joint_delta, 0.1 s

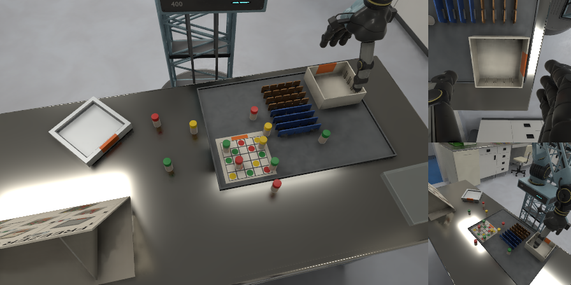R joints -8 33 51 118 -36 46 -106, 426 424 1005, 0 0 -100, -99 -12 0, 151, tips 0 -88 176, 30 86 178, 0 86 178, -30 86 178. Torso joints 530. Camera 1022 31 1583, -51 2 -86, 4 100 0

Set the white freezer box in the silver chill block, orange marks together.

R495507502498492501487501t500499500i500500500m500500500r500500500
